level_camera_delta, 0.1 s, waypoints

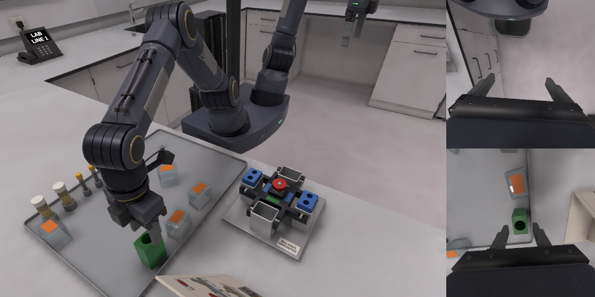R -172 462 312, 0 100 0, 83 0 -55, 51. L 411 245 877, 0 100 0, 63 0 78, 110. Base. Camera 1471, -2 62 78, 100 2 0

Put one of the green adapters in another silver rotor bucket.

R498526500500501501500 L500500500500500500500 B500500500
